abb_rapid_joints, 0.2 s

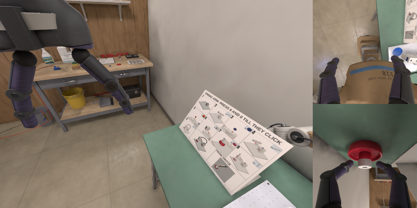R joints 48 76 -80 67 -12 8 -4, 473 -629 42, 71 0 -71, 0 100 0, 57, tips 0 -37 146, 0 36 146. L joints 169 -5 -122 83 -62 82 -94, 276 64 480, 0 0 -100, 0 -100 0, 126, tips 0 75 146, 0 -74 147. Torso joints 518. Base. Camera 105 -23 604, 79 -18 -58, -22 -98 0
T_ROB_R: MoveAbsJ [48.2,76.1,-80.4,67.1,-11.5,8.5,-4.0], vmax, fine, tool0;
T_ROB_R: g_MoveTo 57.0;
T_ROB_R: Set_thumb [0.0,-37.1,145.9];
T_ROB_R: Set_index [0.0,36.4,146.2];
T_ROB_L: MoveAbsJ [169.5,-5.0,-121.9,83.4,-62.3,81.9,-94.1], vmax, fine, tool0;
T_ROB_L: g_MoveTo 126.1;
T_ROB_L: Set_thumb [0.0,74.6,146.0];
T_ROB_L: Set_index [0.0,-74.0,146.6];
Set_torso [518.1];
Set_base [0.0,0.0,0.0];

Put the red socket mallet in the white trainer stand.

T_ROB_R: MoveAbsJ [48.2,76.0,-80.4,67.1,-11.5,8.3,-4.0], vmax, fine, tool0;
T_ROB_R: g_MoveTo 55.9;
T_ROB_R: Set_thumb [0.0,-34.8,145.9];
T_ROB_R: Set_index [0.0,34.1,146.2];
